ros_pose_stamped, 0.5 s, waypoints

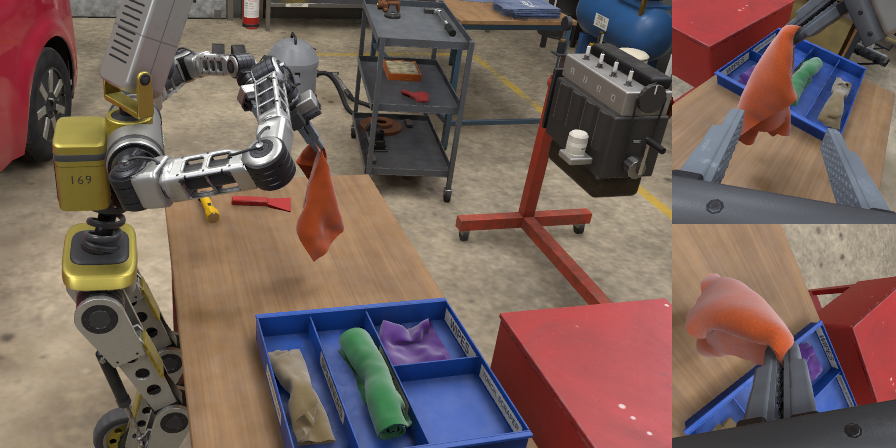R 460 -77 400, 57 -1 -82, 80 -19 56, 2. L 397 69 396, 36 -84 -42, -92 -39 0, 63. Base. Camera 67 -1705 1130, 24 84 -49, 97 -23 7
right_pose: {position: {x: 0.4600, y: -0.0771, z: 0.3998}, orientation: {x: 0.738, y: 0.604, z: 0.228, w: 0.196}}
right_gripper: {position: 0.0025}
left_pose: {position: {x: 0.3974, y: 0.0691, z: 0.3965}, orientation: {x: 0.703, y: -0.464, z: 0.449, w: 0.298}}
left_gripper: {position: 0.0633}
base: {forward: 0.0000, left: 0.0000, turn_left: 0.000}

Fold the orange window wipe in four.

right_pose: {position: {x: 0.4577, y: -0.0759, z: 0.3996}, orientation: {x: 0.806, y: 0.513, z: 0.240, w: 0.171}}
right_gripper: {position: 0.0021}
left_pose: {position: {x: 0.4068, y: 0.0731, z: 0.3959}, orientation: {x: 0.705, y: -0.461, z: 0.450, w: 0.296}}
left_gripper: {position: 0.0592}
base: {forward: -0.0002, left: 0.0000, turn_left: 0.000}
